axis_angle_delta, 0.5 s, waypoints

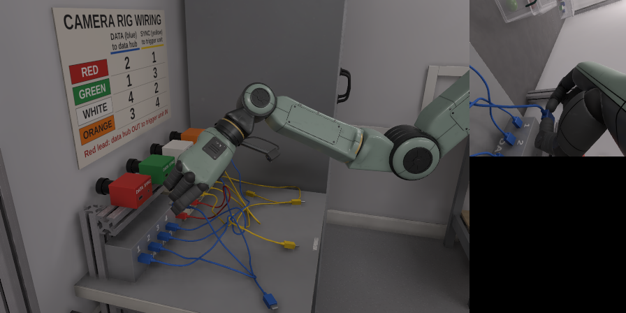R 654 491 157, 54 24 -80, -30 95 8, 4, tips 23 39 128, 25 70 131, 8 54 76, -13 52 67. Camera 197 963 512, 53 -77 -36, -83 -56 0

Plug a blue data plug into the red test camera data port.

position: 4.1 2.3 0.9; rotation: -0.11 0.89 -0.43 1.9; gripper: 0.0; thumb: 0.1 0.8 -0.3; index: 0.1 -0.7 -0.4; middle: 0.0 0.0 0.0; ring: 0.0 -0.1 0.0
